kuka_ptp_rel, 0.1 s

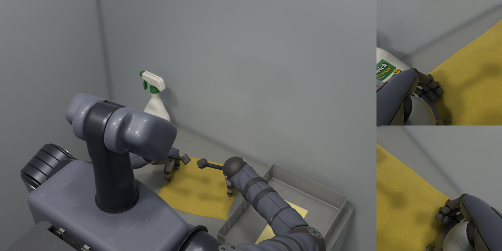R joints 57 13 -79 80 29 -60 54, 585 55 815, 1 4 -100, 94 34 3, 44, tips 15 18 124, 21 76 125, 4 76 125, -12 77 122, -28 79 109. L joints 17 38 -32 111 11 -79 56, 520 251 815, 4 -3 -100, -95 -30 -3, 43, tips 14 -18 124, 21 -76 126, 4 -76 125, -12 -77 122, -28 -79 110. Torso joints 706. Camera -337 -444 1943, 62 45 -64, 59 -81 -1

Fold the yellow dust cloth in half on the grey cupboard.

R: PTP_REL {A1 0.08, A2 0.01, A3 0.04, A4 0.08, A5 0.08, A6 -0.10, A7 -0.03}
R: GRIP(42.6)
R: SET_thumb({thumb_x 0.6, thumb_y 1.5, thumb_z 0.7})
R: SET_index({index_x 0.0, index_y -2.5, index_z -0.2})
R: SET_middle({middle_x 0.0, middle_y -1.9, middle_z -0.2})
R: SET_ring({ring_x 0.0, ring_y -2.2, ring_z 0.0})
R: SET_little({little_x 0.0, little_y -2.3, little_z -0.3})
L: PTP_REL {A1 0.07, A2 0.02, A3 0.05, A4 0.14, A5 0.08, A6 -0.19, A7 -0.04}
L: GRIP(42.5)
L: SET_thumb({thumb_x 0.3, thumb_y -2.1, thumb_z 0.4})
L: SET_index({index_x 0.0, index_y 2.5, index_z 0.0})
L: SET_middle({middle_x 0.0, middle_y 2.0, middle_z 0.0})
L: SET_ring({ring_x 0.0, ring_y 2.2, ring_z 0.0})
L: SET_little({little_x 0.0, little_y 0.9, little_z 0.0})
